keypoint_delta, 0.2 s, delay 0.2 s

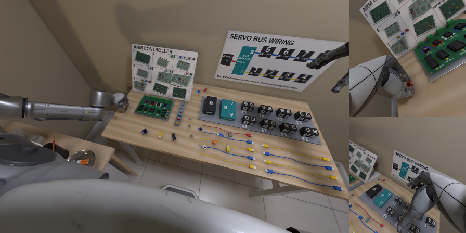R 485 260 350, -30 96 3, 8 0 100, 104, tips 9 -10 133, 25 112 135, 6 113 135, -11 113 131. L -314 633 520, 0 100 3, -20 3 -98, 10, tips 15 -32 135, 16 -69 136, 7 -47 80, -11 -44 71. Base. Head 14 54. Camera 650, 0 81 58, 100 0 0

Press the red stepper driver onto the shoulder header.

R500501503500500499500500499m500500500 L500502501503499510499499490t502490499i501510500m500499499r500500500 B500500500 E500500
